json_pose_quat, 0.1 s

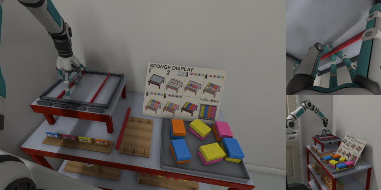R 587 357 180, 1 7 -100, -17 98 7, 14, tips 0 -15 147, 110 -36 132, 9 12 147, -9 12 147, -109 -35 133. Base. Camera 99 -156 596, 76 20 -62, 29 -96 5
{"arm": {"position": [0.587, 0.357, 0.180], "rotation": [0.006, -0.083, 0.996, 0.037], "gripper": 0.014, "thumb": [0.000, -0.015, 0.147], "index": [0.110, -0.036, 0.132], "middle": [0.009, 0.012, 0.147], "ring": [-0.009, 0.012, 0.147], "little": [-0.109, -0.035, 0.133]}, "base": [0.000, 0.000, 0.000]}

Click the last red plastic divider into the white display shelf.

{"arm": {"position": [0.587, 0.357, 0.193], "rotation": [0.006, -0.079, 0.996, 0.036], "gripper": 0.019, "thumb": [0.000, -0.018, 0.147], "index": [0.112, -0.037, 0.130], "middle": [0.011, 0.015, 0.147], "ring": [-0.011, 0.015, 0.147], "little": [-0.112, -0.037, 0.130]}}
